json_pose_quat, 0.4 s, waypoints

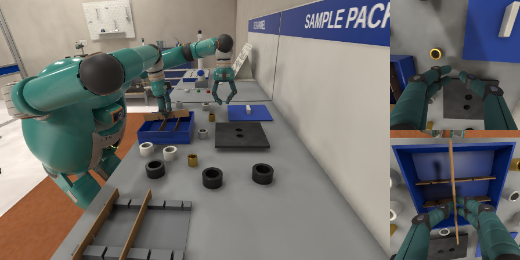R 355 93 945, 6 13 -99, -30 95 11, 0, tips 0 -8 144, 12 6 146, -12 6 146. L 550 270 957, 0 0 -100, 96 28 0, 13, tips 0 16 145, 12 -15 146, -12 -15 146. Base. Camera 780 -595 1247, -36 83 -43, 93 38 -5
{"right": {"position": [0.355, 0.093, 0.945], "rotation": [0.038, -0.148, 0.986, 0.062], "gripper": 0.000, "thumb": [0.000, -0.008, 0.144], "index": [0.012, 0.006, 0.146], "middle": [-0.012, 0.006, 0.146]}, "left": {"position": [0.550, 0.270, 0.957], "rotation": [0.001, -0.599, -0.801, -0.001], "gripper": 0.013, "thumb": [0.000, 0.016, 0.145], "index": [0.012, -0.015, 0.146], "middle": [-0.012, -0.015, 0.146]}, "base": [0.000, 0.000, 0.000]}

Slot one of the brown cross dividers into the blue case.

{"right": {"position": [0.355, 0.091, 0.930], "rotation": [0.034, -0.148, 0.986, 0.067], "thumb": [0.000, 0.015, 0.131], "index": [0.012, -0.013, 0.136], "middle": [-0.012, -0.011, 0.136]}, "left": {"position": [0.550, 0.269, 0.956], "thumb": [0.000, 0.015, 0.145], "index": [0.012, -0.014, 0.146], "middle": [-0.012, -0.014, 0.146]}}
